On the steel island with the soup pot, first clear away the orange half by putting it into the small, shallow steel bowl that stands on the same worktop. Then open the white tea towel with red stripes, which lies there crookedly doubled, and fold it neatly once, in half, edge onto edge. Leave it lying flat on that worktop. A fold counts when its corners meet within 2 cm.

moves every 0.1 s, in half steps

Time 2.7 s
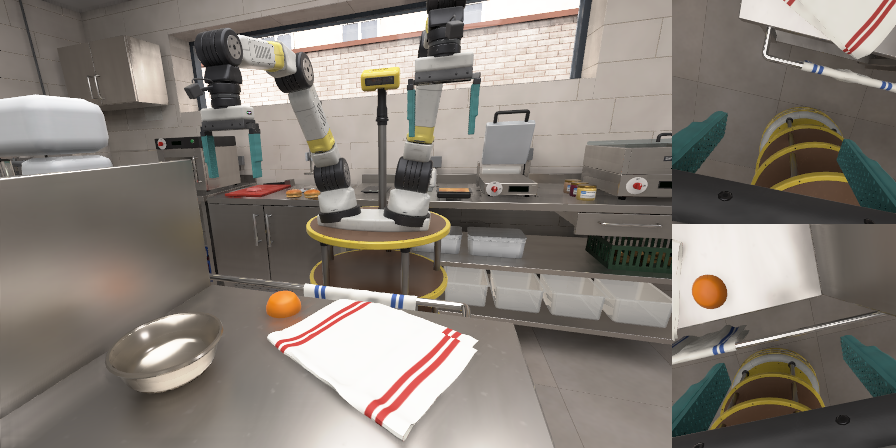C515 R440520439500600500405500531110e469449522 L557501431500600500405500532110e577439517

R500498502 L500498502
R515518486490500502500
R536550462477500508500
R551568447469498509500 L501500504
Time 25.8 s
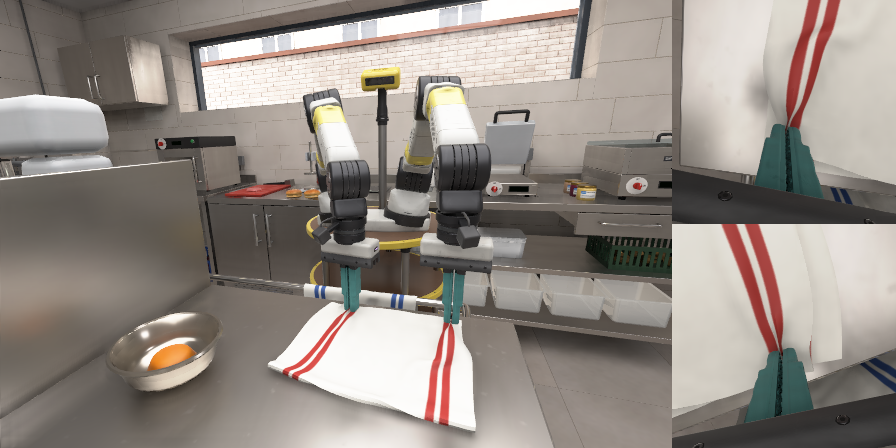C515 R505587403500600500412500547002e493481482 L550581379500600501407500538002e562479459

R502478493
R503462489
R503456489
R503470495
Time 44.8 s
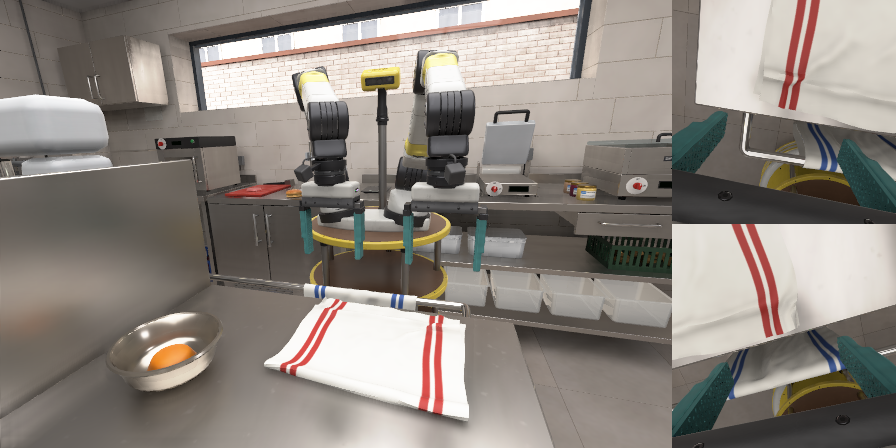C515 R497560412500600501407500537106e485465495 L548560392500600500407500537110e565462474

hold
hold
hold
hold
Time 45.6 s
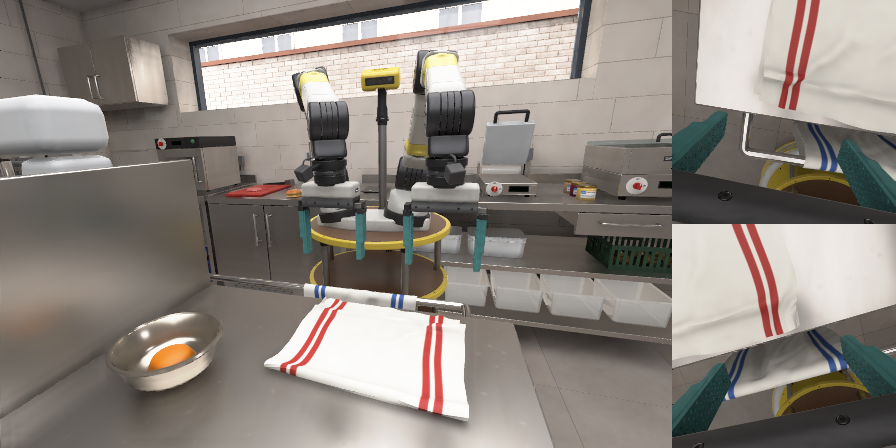C515 R497560412500600501407500537110e485465495 L548560392500600500407500537110e565462474

done
